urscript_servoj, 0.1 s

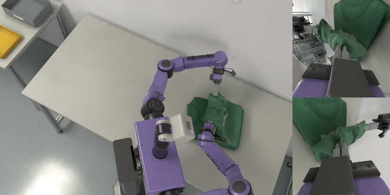R joints 112 5 64 116 -129 -47 0, 399 180 995, 44 63 -64, 17 64 75, 8. L joints 64 67 116 71 -7 -125 -161, 488 365 995, -23 -73 -64, 41 53 -75, 6. Torso joints 779. Base. Camera -94 -371 2582, 9 44 -89, 98 -20 1
servoj([1.9502, 0.0803, 1.1256, 2.0187, -2.2468, -0.8197, -0.0038]) # right
rq_move(233) # right
servoj([1.1179, 1.1658, 2.0169, 1.2448, -0.1285, -2.1741, -2.8097]) # left
rq_move(238) # left
set_torso([0.779])
set_base([0.000, 0.000, 0.0000])

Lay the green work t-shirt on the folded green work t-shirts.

servoj([1.8846, 0.0696, 1.1233, 2.0257, -2.3323, -0.8560, 0.0553]) # right
rq_move(242) # right
servoj([1.0832, 1.1850, 2.0062, 1.2493, -0.1147, -2.1713, -2.8419]) # left
rq_move(243) # left
set_base([0.000, 0.000, -0.0001])
